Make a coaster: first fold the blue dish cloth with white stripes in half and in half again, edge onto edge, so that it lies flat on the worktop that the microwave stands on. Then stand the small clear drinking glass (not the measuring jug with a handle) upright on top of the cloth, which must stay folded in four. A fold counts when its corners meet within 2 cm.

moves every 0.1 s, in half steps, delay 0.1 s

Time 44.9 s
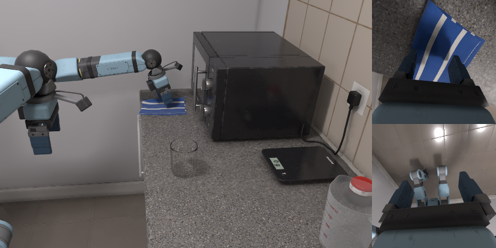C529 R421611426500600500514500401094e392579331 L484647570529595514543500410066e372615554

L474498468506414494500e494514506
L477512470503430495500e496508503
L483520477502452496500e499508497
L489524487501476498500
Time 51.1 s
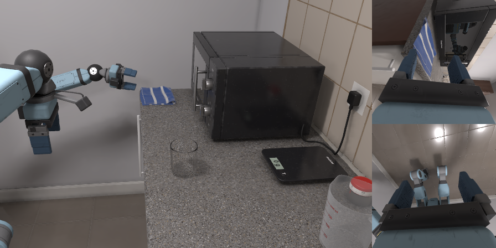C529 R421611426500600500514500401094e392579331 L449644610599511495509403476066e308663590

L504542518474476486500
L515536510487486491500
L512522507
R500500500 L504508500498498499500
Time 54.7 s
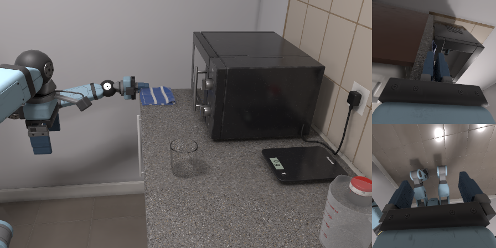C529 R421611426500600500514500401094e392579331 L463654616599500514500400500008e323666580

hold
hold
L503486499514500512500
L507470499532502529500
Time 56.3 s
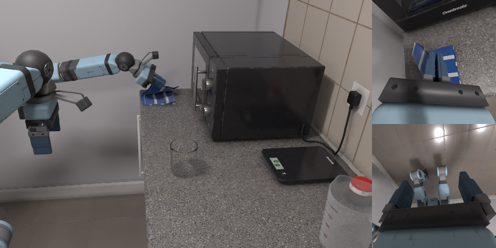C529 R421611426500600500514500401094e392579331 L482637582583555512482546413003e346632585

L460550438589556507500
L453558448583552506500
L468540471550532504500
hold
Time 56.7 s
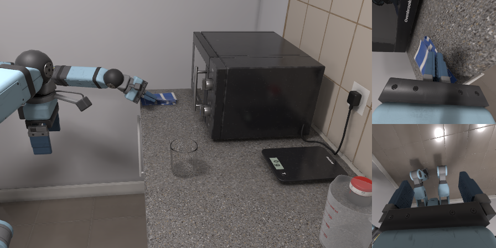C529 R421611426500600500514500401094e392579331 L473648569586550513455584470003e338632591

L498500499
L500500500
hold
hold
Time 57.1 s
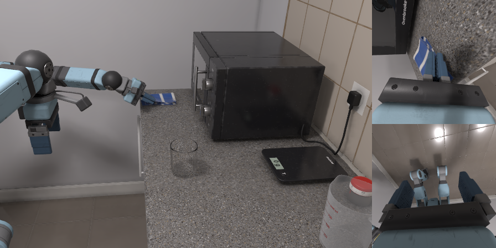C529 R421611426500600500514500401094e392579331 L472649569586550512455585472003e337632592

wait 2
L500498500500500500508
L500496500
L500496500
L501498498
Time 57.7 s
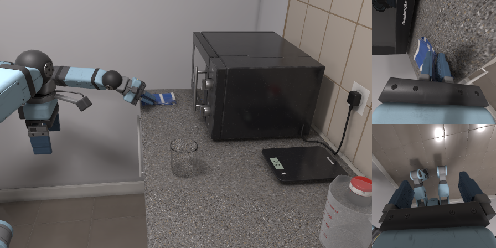C529 R421611426500600500514500401094e392579331 L473648569586550512455585472011e337632592

L502500488
L504500475
L505498469
L504494466
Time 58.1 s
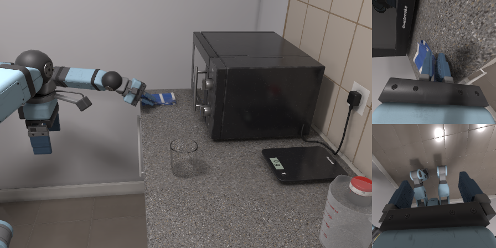C529 R421611426500600500514500401094e392579331 L473648565586550512455585472011e338633591

L504482466492500498500
L506474472483500498500
L504482484488500498500
L501494494
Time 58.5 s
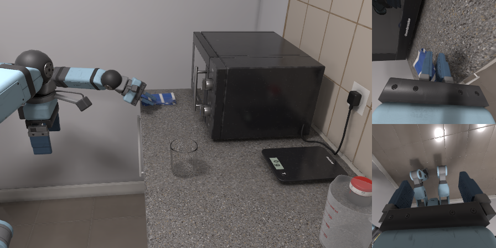C529 R421611426500600500514500401094e392579331 L474644558586550508456583466011e341633589

hold
L500500500
L502496501496498500540
L508480511480484503540
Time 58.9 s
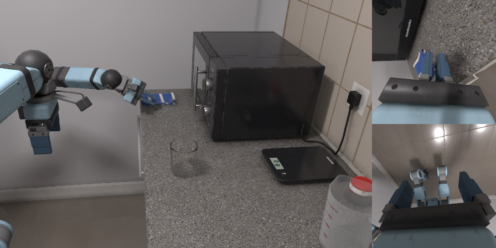C529 R421611426500600500514500401094e392579331 L474644558586550508456583465011e341633589

L518466521460466506540
L528464533448456509522
L534476543442450510500
L536492551442448510500
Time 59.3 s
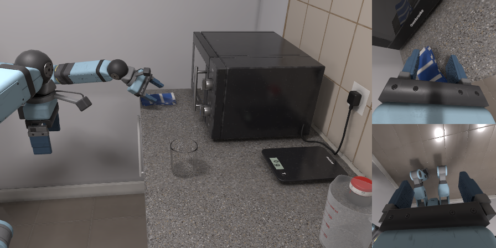C529 R421611426500600500514500401094e392579331 L479637564580558513466563430056e346632584

L537502554443448508500
L537508554442448507500
L537510554443450508500
L534514547452458509500
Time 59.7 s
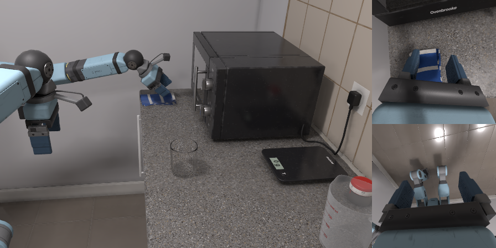C529 R421611426500600500514500401094e392579331 L488638575569571514497522402056e357629574

L529518540463468505500
L520526531480482503500
L514532521
L510538512
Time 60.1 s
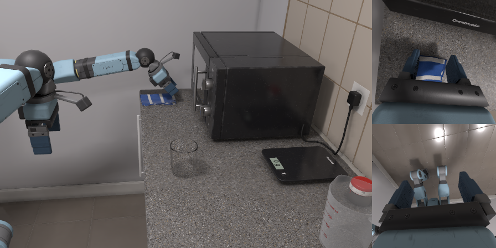C529 R421611426500600500514500401094e392579331 L493643583563577509516499401056e366621564

L506536506
L504528502
L502516501
L500508500
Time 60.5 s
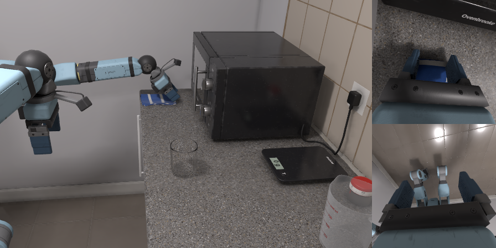C529 R421611426500600500514500401094e392579331 L495650584563577510516500401056e367622561

hold
hold
L500500500
L498486499
L496470495
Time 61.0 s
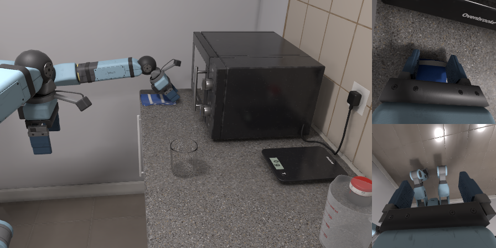C529 R421611426500600500514500401094e392579331 L495650584564577510516500401056e367622562

L491452484
L487446473
L491466479
hold
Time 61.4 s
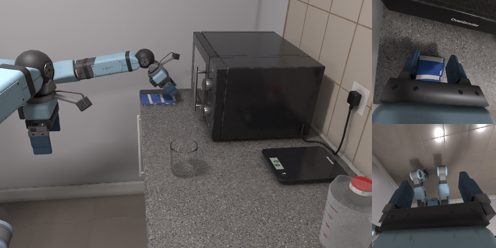C529 R421611426500600500514500401094e392579331 L493641581564576510516500401056e365622565

hold
hold
L500498500
hold
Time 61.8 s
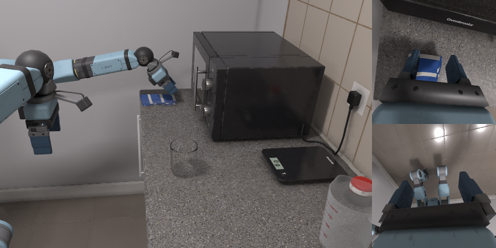C529 R421611426500600500514500401094e392579331 L492640580563577510516500401056e365622566

L500498500
hold
hold
hold
L500496475501502498538
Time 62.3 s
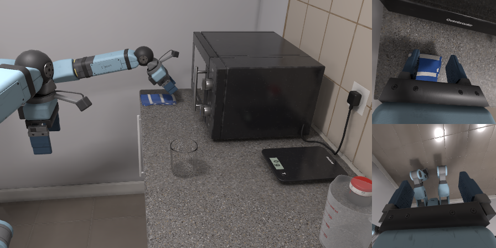C529 R421611426500600500514500401094e392579331 L492639580564577510516500401056e365622566

L498490444500504496500
L495486416499506493500
L495482398500508491500e494532494
L496480389500510491500e498530487
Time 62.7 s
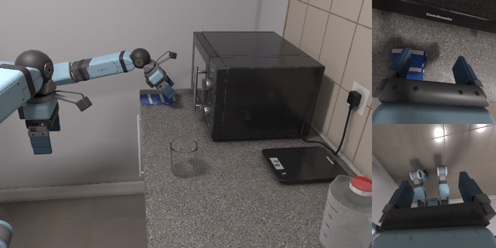C529 R421611426500600500514500401094e392579331 L491637566567574508512499401094e363626567

L496480384500510491500e502524483
L495482386500508491500
L495480386500508491500
L496480384500510491500
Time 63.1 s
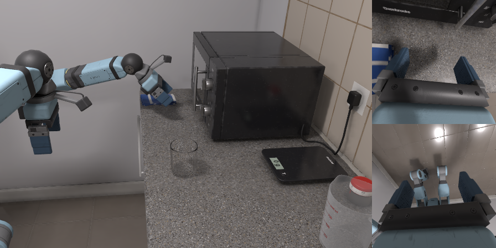C529 R421611426500600500514500401094e392579331 L489632540573569503505499400094e363631563

L495480386500510491500
L495480386500510491500
L495480386499510493500
L495480386500510491500
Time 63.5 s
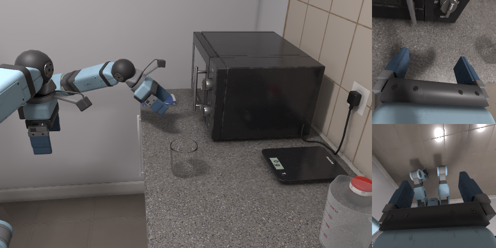C529 R421611426500600500514500401094e392579331 L488628514577564498498499400094e366633556

L495480386500508491500
L495480386500508491500
L497480387500510491500
L504490386500510491500e523486449
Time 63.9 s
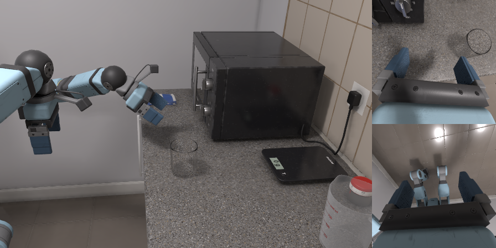C529 R421611426500600500514500401094e392579331 L486623489581558493491500400094e371633546

L515500390500508491500e525478445
L527510406499506493500e524474442
L535520426e520466450
L532520449499502497500e516474457
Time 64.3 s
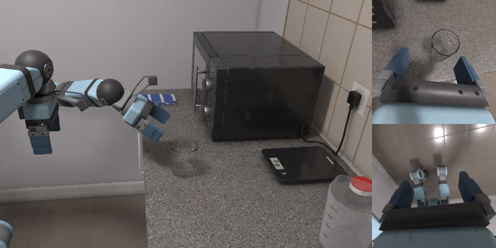C529 R421611426500600500514500401094e392579331 L490624466584553488486500401094e376629533

L524514468e508480472
L512508486
hold
L498500499
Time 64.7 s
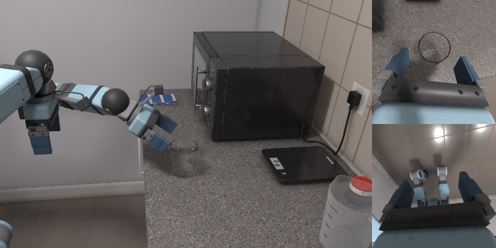C529 R421611426500600500514500401094e392579331 L494626460584553488485500401094e378624526

L500500500
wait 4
L500502500
hold
hold
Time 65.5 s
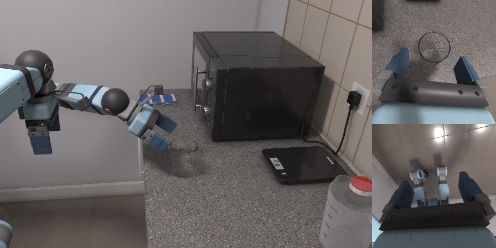C529 R421611426500600500514500401094e392579331 L494627460584553487485500401094e378624526

hold
L512510499
L524520497
L535528494
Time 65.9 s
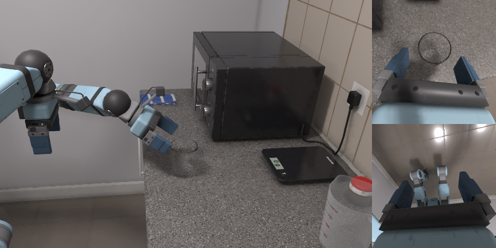C529 R421611426500600500514500401094e392579331 L496628460584553487485500401094e378624525

L538532493
L533530493
L527524496e504484471
L522518498e505480478
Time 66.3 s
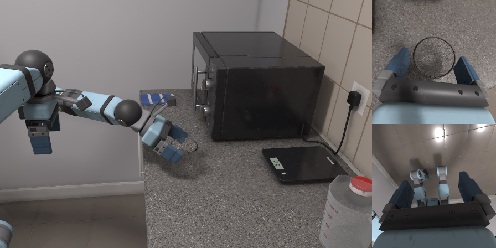C529 R421611426500600500514500401094e392579331 L504635458584553487485500401094e379622516

L514512499e505486482
L507506499e502492492
hold
L500500500
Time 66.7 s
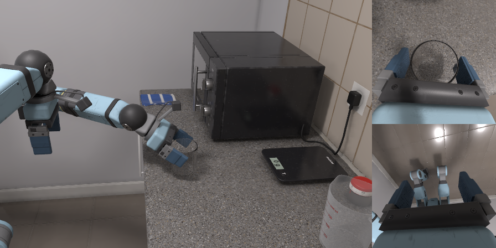C529 R421611426500600500514500401094e392579331 L506637458584553488485500401094e380619513

hold
L500500500500500500492
hold
hold
L500500500500500500492
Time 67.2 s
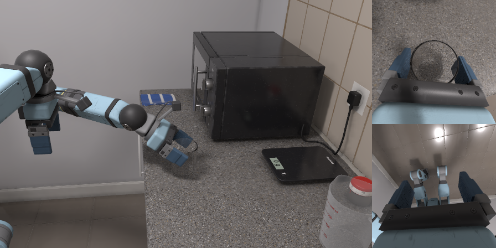C529 R421611426500600500514500401094e392579331 L506637458584553487485500401086e380619513

hold
L500500500500500500492
hold
hold
